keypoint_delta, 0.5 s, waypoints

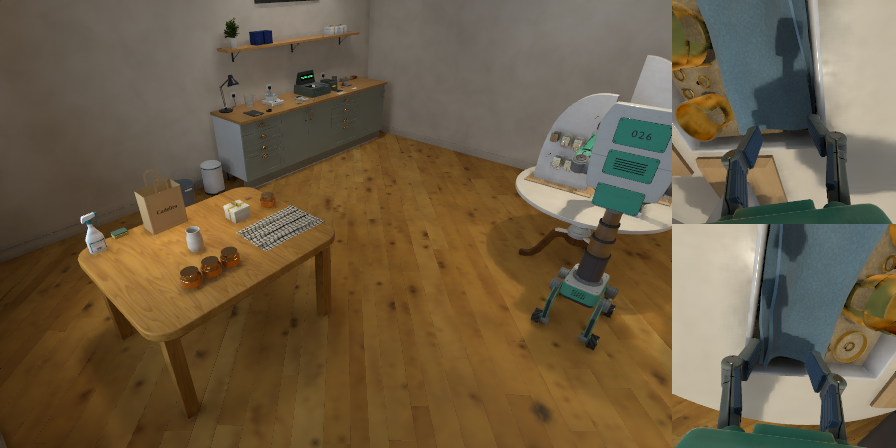R 2240 1479 2673, 12 99 12, 66 -17 73, 56. L 2092 1479 2814, 12 98 13, -66 18 -73, 56. Base. Camera 2291, 0 52 85, 100 1 0

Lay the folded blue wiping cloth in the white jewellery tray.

R491461489489504489511498513 L490462489488503487510497512 B500500500
